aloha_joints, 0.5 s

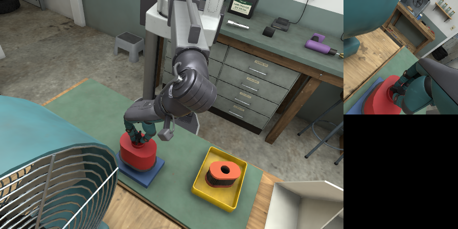R joints -17 91 286 -34 -105 110, 782 114 154, 0 0 -100, -14 -99 0, 9, tips 15 35 122, 23 59 122, 6 60 122, -8 29 64, -17 31 56. Torso joints 706. Camera 1111 240 610, -70 -10 -71, -28 95 13
[-0.297, 1.583, 0.286, -0.599, -1.839, 1.925, 0.10, 0.015, 0.035, 0.122, 0.023, 0.059, 0.122, 0.006, 0.060, 0.122, -0.008, 0.029, 0.064, -0.017, 0.031, 0.056, 0.706]

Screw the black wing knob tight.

[-0.297, 1.584, 0.285, -0.598, -1.838, 1.921, 0.26, 0.015, 0.025, 0.121, 0.023, 0.070, 0.122, 0.006, 0.068, 0.122, -0.008, 0.029, 0.067, -0.017, 0.031, 0.058, 0.706]
